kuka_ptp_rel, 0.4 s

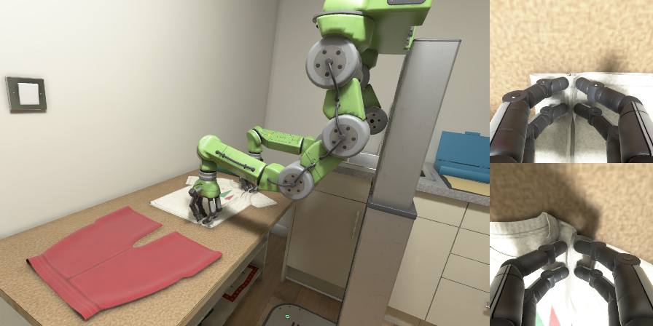R joints -6 -34 73 53 143 112 -30, 426 -164 14, 1 0 -100, -100 1 -1, 7, tips 18 -12 144, 18 11 144, -18 11 144, -18 -11 144. L joints -1 -20 43 79 135 127 -44, 426 191 14, 0 0 -100, 100 -1 0, 7, tips 18 12 144, 18 -11 144, -18 -11 144, -18 11 144. Torso joints 752. Base. Camera -44 867 466, 43 -86 -28, -88 -47 10

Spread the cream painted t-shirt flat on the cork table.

R: PTP_REL {A1 0.07, A2 -0.09, A3 0.23, A4 0.05, A5 -0.14, A6 0.28, A7 -0.22}
R: GRIP(38.7)
R: SET_thumb({thumb_x 0.0, thumb_y -8.8, thumb_z 1.0})
R: SET_index({index_x 0.0, index_y 10.0, index_z 0.9})
R: SET_middle({middle_x 0.0, middle_y 9.9, middle_z 0.9})
R: SET_ring({ring_x 0.0, ring_y -9.6, ring_z 1.0})
L: GRIP(39.9)
L: SET_thumb({thumb_x 0.0, thumb_y 9.8, thumb_z 1.0})
L: SET_index({index_x 0.0, index_y -10.0, index_z 0.9})
L: SET_middle({middle_x 0.0, middle_y -10.3, middle_z 0.9})
L: SET_ring({ring_x 0.0, ring_y 10.4, ring_z 1.0})
